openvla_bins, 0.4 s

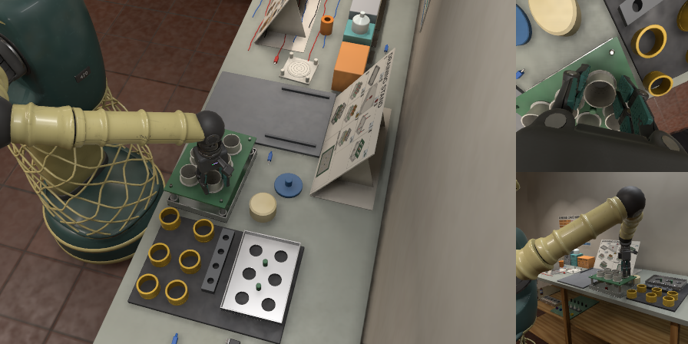R -124 25 1493, 0 58 82, -91 35 -24, 50. Camera 1354, -1 -58 -82

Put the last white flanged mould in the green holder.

128 130 131 128 128 128 91
